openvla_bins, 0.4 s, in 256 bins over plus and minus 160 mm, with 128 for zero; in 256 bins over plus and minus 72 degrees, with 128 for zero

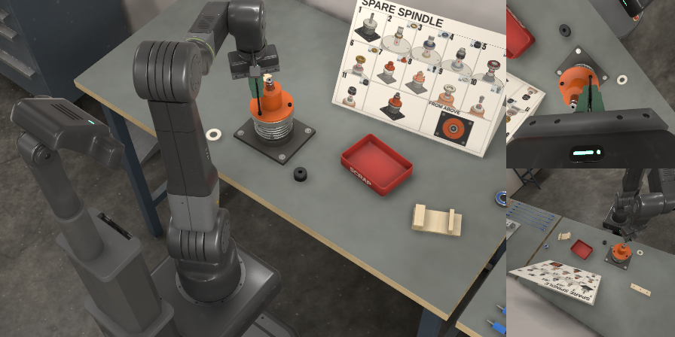R 10 -185 1619, 9 62 78, -98 19 -4, 4. Base. Camera 1349, -9 -62 -78

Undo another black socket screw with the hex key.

125 130 127 120 73 58 0 128 128 128
